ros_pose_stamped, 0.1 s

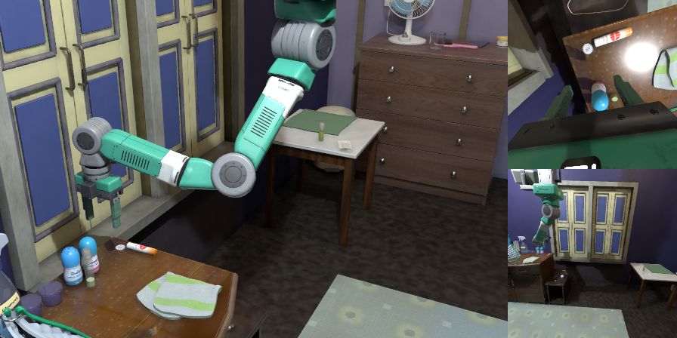R 316 -396 775, 0 0 -100, 0 100 0, 76. Base. Camera 1238 503 1470, -81 -42 -41, -46 89 0
pose: {position: {x: 0.3160, y: -0.3958, z: 0.7753}, orientation: {x: 0.002, y: 1.000, z: 0.000, w: 0.001}}
gripper: {position: 0.0760}
base: {forward: 0.0000, left: 0.0000, turn_left: 0.000}

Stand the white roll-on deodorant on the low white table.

pose: {position: {x: 0.3156, y: -0.3954, z: 0.7752}, orientation: {x: 0.002, y: 1.000, z: 0.000, w: 0.001}}
base: {forward: 0.0213, left: 0.0000, turn_left: -0.001}
